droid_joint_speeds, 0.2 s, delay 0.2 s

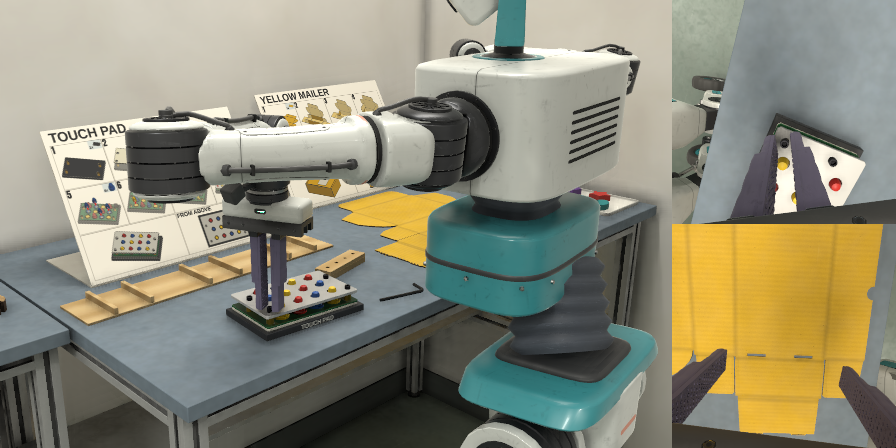R joints 104 82 -94 128 -83 96 -31, 332 -347 950, 0 0 -100, -97 23 0, 126. L joints 95 64 -100 134 87 -84 -2, 326 237 878, 0 0 -100, 95 31 0, 15. Torso joints 335. Base. Camera -446 1027 1354, 60 -74 -30, -78 -63 0

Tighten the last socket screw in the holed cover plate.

[0.00, 0.00, 0.00, 0.00, 0.00, 0.00, 0.00, 0.02, 0.04, -0.01, -0.07, 0.00, -0.01, 0.04, 0.33, 0.88, 0.002, 0.000, 0.000, 0.00]
